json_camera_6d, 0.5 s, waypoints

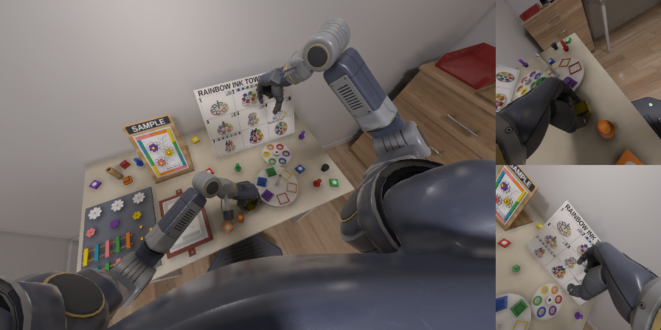R 67 -196 539, 0 50 87, -64 -67 38, 31, tips 15 15 124, 15 79 125, 6 44 74, -10 40 66, -22 39 60. L 11 159 653, 11 65 76, -92 36 -17, 17, tips 15 -23 124, 15 -66 125, 7 -44 72, -10 -40 64, -21 -39 58. Base. Head -15 60. Camera 662, 0 -50 -87
{"right": {"position": [0.067, -0.196, 0.539], "rotation": [-0.767, 0.556, -0.320, -0.642, -0.667, 0.379], "gripper": 0.031, "thumb": [0.015, 0.015, 0.124], "index": [0.015, 0.079, 0.125], "middle": [0.006, 0.044, 0.074], "ring": [-0.010, 0.040, 0.066], "little": [-0.022, 0.039, 0.060]}, "left": {"position": [0.011, 0.159, 0.653], "rotation": [0.382, 0.675, -0.632, -0.918, 0.357, -0.173], "gripper": 0.017, "thumb": [0.015, -0.023, 0.124], "index": [0.015, -0.066, 0.125], "middle": [0.007, -0.044, 0.072], "ring": [-0.010, -0.040, 0.064], "little": [-0.021, -0.039, 0.058]}, "base": [0.000, 0.000, 0.000], "head": [-0.268, 1.047]}

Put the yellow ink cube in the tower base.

{"right": {"position": [0.066, -0.196, 0.539], "rotation": [-0.767, 0.557, -0.319, -0.642, -0.666, 0.379], "gripper": 0.031, "thumb": [0.015, 0.015, 0.124], "index": [0.015, 0.079, 0.125], "middle": [0.006, 0.044, 0.074], "ring": [-0.010, 0.040, 0.065], "little": [-0.021, 0.039, 0.060]}, "left": {"position": [0.022, 0.115, 0.635], "rotation": [0.461, 0.625, -0.630, -0.880, 0.411, -0.237], "gripper": 0.002, "thumb": [0.016, -0.035, 0.122], "index": [0.017, -0.056, 0.122], "middle": [0.007, -0.044, 0.067], "ring": [-0.010, -0.040, 0.060], "little": [-0.021, -0.039, 0.054]}, "base": [0.000, 0.000, 0.000], "head": [-0.267, 1.046]}
